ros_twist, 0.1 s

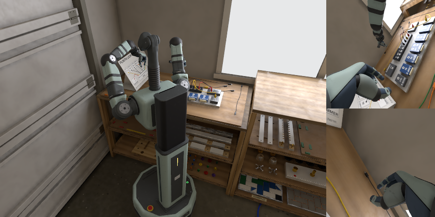R 471 -578 161, -6 -12 -99, 61 -79 6, 12, tips 13 22 104, 13 57 105, 5 36 62, -8 34 55. L 456 -167 328, 0 0 -100, -30 95 0, 13, tips 13 -21 104, 13 -57 105, 5 -37 62, -9 -34 55. Base. Camera -857 584 996, 66 -47 -58, -59 -81 -3

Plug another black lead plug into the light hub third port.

right_twist: {linear: {x: 0.062, y: -0.092, z: -0.017}, angular: {x: 0.38, y: -0.48, z: -0.13}}
right_gripper: {position: 0.012}
right_thumb: {thumb_x: 0.000, thumb_y: 0.000, thumb_z: 0.000}
right_index: {index_x: 0.000, index_y: 0.000, index_z: 0.000}
right_middle: {middle_x: 0.000, middle_y: 0.000, middle_z: 0.000}
right_ring: {ring_x: 0.000, ring_y: 0.000, ring_z: 0.000}
left_twist: {linear: {x: 0.000, y: 0.000, z: 0.000}, angular: {x: 0.00, y: 0.00, z: 0.00}}
left_gripper: {position: 0.013}
left_thumb: {thumb_x: 0.000, thumb_y: 0.000, thumb_z: 0.000}
left_index: {index_x: 0.000, index_y: 0.000, index_z: 0.000}
left_middle: {middle_x: 0.000, middle_y: 0.000, middle_z: 0.000}
left_ring: {ring_x: 0.000, ring_y: 0.000, ring_z: 0.000}
cmd_vel: {linear: {x: 0.000, y: 0.000}, angular: {z: 0.00}}
